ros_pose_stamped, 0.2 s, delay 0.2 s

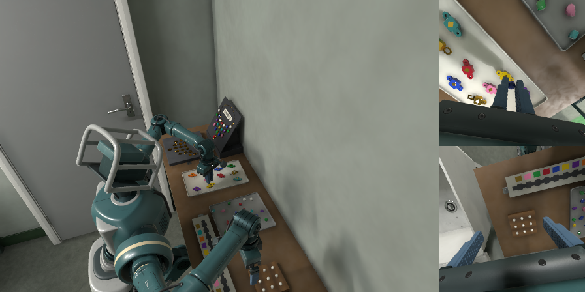R 353 -326 236, 0 0 -100, 0 100 0, 110. L 387 234 67, 1 -1 -100, -85 -53 0, 14. Base. Camera 157 -792 1124, 21 75 -63, 95 -31 -5
right_pose: {position: {x: 0.3531, y: -0.3259, z: 0.2363}, orientation: {x: 0.000, y: -1.000, z: -0.001, w: 0.000}}
right_gripper: {position: 0.1100}
left_pose: {position: {x: 0.3871, y: 0.2337, z: 0.0667}, orientation: {x: 0.875, y: -0.483, z: 0.004, w: 0.002}}
left_gripper: {position: 0.0139}
base: {forward: 0.0000, left: 0.0000, turn_left: 0.000}

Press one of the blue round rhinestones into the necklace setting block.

right_pose: {position: {x: 0.3532, y: -0.3256, z: 0.2368}, orientation: {x: 0.000, y: -1.000, z: 0.000, w: 0.000}}
left_pose: {position: {x: 0.3806, y: 0.3391, z: 0.0665}, orientation: {x: 0.929, y: -0.370, z: 0.003, w: 0.002}}
left_gripper: {position: 0.0000}
base: {forward: -0.0001, left: 0.0002, turn_left: 0.000}
